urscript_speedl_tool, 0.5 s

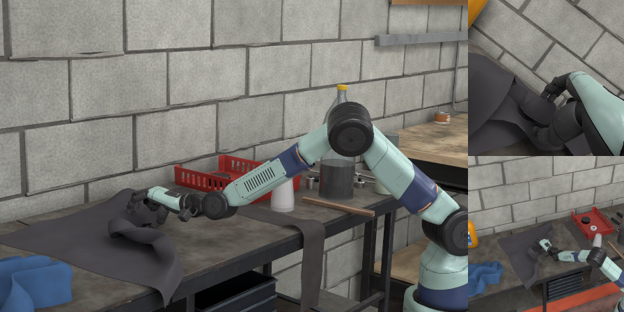R -234 579 1802, -64 71 29, -65 -70 29, 51, tips 15 14 124, 23 79 126, 7 80 125, -10 40 66, -21 39 59. Camera 1524, 1 22 98, 100 -2 0

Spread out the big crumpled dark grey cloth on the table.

speedl(in_tool([0.000, 0.022, 0.023, 0.00, 0.00, 0.00]), a=5)
rq_move(120)
set_thumb([0.000, 0.000, 0.000])
set_index([0.000, 0.000, 0.000])
set_middle([0.000, 0.000, 0.000])
set_ring([0.000, 0.000, 0.000])
set_little([0.000, 0.000, 0.000])
